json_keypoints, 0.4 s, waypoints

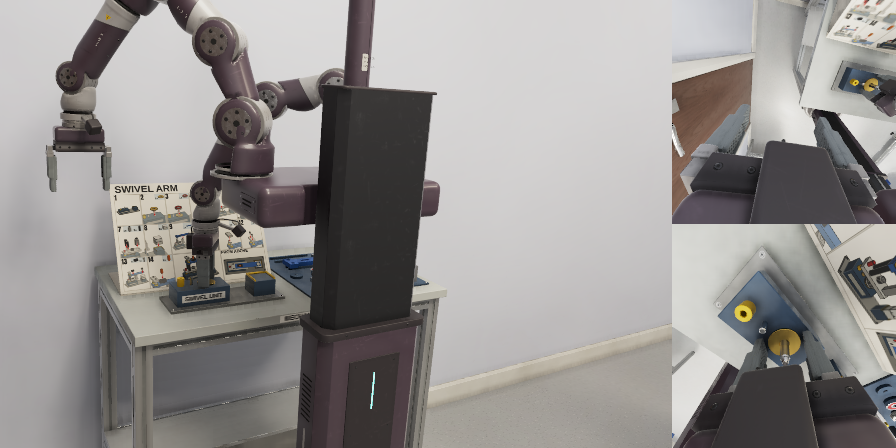R 299 181 58, -1 -2 -100, 86 -51 0, 53. L 268 475 312, 0 1 -100, 0 -100 -1, 94. Base. Camera -1060 650 551, 83 -52 -23, -51 -86 7
{"right": {"points": [300.6, 183.6, 178.0, 267.9, 199.6, 58.0, 330.9, 162.7, 58.1]}, "left": {"points": [268.0, 474.3, 431.8, 267.7, 417.9, 311.5, 267.8, 531.9, 312.1]}, "base": [0.0, 0.0, 0.000]}

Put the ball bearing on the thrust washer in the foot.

{"right": {"points": [302.0, 171.7, 222.9, 269.0, 186.6, 102.8, 333.2, 151.8, 103.0]}, "left": {"points": [268.3, 474.4, 431.8, 268.0, 418.1, 311.5, 268.1, 532.1, 312.2]}, "base": [0.2, 0.1, 0.000]}
